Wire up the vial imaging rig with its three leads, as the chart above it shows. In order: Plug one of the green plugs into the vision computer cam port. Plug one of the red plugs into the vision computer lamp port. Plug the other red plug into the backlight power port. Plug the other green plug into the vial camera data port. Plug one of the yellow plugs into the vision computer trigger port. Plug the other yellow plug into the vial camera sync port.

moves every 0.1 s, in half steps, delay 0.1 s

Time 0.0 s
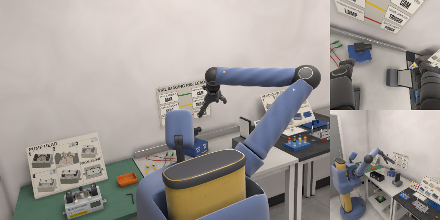C516 R561628667505573568588464532152t500408677i515590678m485590678e646571550

R499496496
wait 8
Rt500501500i500499500m500499500
R498492499t500509500i500491500m500491500
R497486497t500512500i500488500m500488500
R499488496t500511500i500489500m500489500
Rt500509499i500490499m500490499
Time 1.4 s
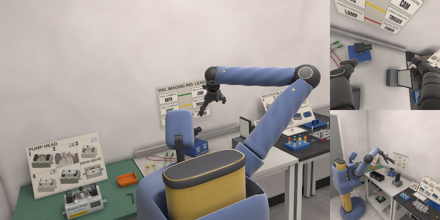C516 R560627667505573568588464532137t500420677i515579679m485579679e646570550

Rt500507500i500489500m500489500
Rt500506500i500489500m500489500
Rt500506500i500489500m500489500
Rt500507500i500489500m500489500
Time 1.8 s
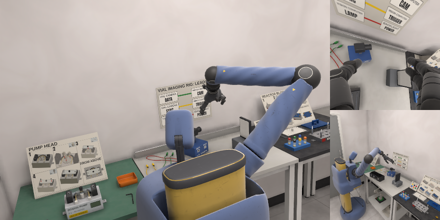C516 R561627667505573568588465532116t500428677i515566678m485566678e646570550

R496496495t500507500i500489500m500489500
R496494495t500508500i500489500m500489500
Rt500508500i500489500m500489500
Rt500509500i500488497m500488497
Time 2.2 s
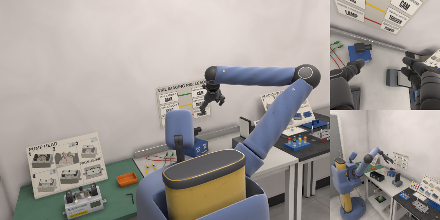C516 R560627667505573568588464532094t500437677i515553678m485553678e645570550

R499496496t500509500i500488492m500488492
Rt500509499i500488486m500488486
Rt500509500i500488485m500488485
Rt500511494i500489489m500489489
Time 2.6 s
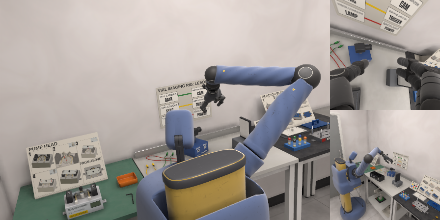C516 R560627667505573568588465532067t500448676i515536665m485536665e646570550

Rt500512489i500490495m500490495
Rt500512485i500491498m500491498
Rt500512487i500494500m500494500
R499494496t500510492i500495500m500495500
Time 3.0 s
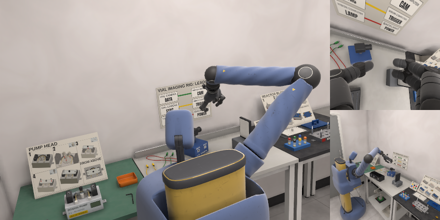C516 R560627667505573568588464532040t500463662i515526660m485526660e646570550

R499490496t500508496i500495500m500495500e507500502
R499482496t500506499e507492504
R497474497t500505500i500498500m500498500e507484504
R497470497t500507500e507480504
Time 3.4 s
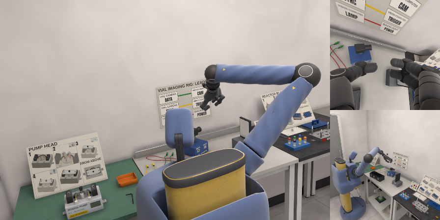C516 R560624667505573568588464532027t500472658i515521660m485521660e646567550

R499464496t500503499i500498499m500498499e507474502
R499456498t500501500i500499500m500499500e507468502
R499450496t500501499i500498499m500498499e506464500
R499446496t500505498i500496498m500496498e504462501
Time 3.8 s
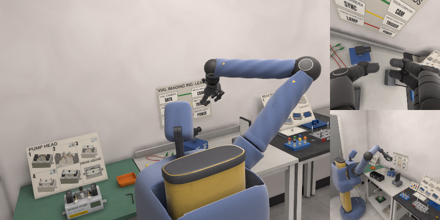C516 R560615667505573568588465532022t500475658i515520660m485520660e645559549

R499446496t500502500i500501500m500501500e506462500
R499448498t500501501i500502501m500502501e507462502
R499452496e507462502
R497452497e507462502
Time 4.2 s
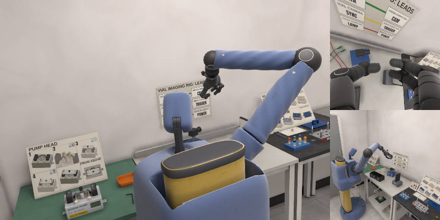C516 R560605667505573568588465532020t500478658i515521660m485521660e645549549

R497452497e507462502
R499454496e507464502
R499454496e507466502
R499454496e507466502
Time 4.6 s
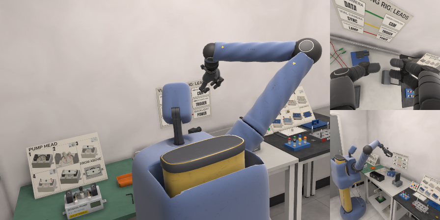C516 R560594667505573568588465532021t500478658i515521660m485521660e645540549

R499458496e507468504
R499458496e507466504
R497456497e507466504
R497454497e507466502
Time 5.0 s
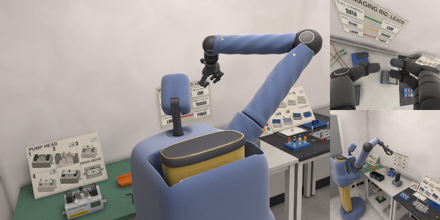C516 R560586667505573568588465532021t500478658i515521660m485521660e645531549

R499456496e507468502
R499456496e509468502
R499456496e509468504
R499454496e507466502
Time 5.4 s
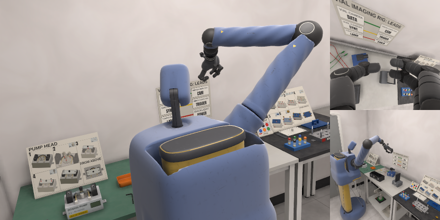C516 R560577667505573568588465532021t500478658i515521660m485521660e645522549

R499454496e507466502
R497454497e507466502
R497456497e507468504
R499458496e507468504
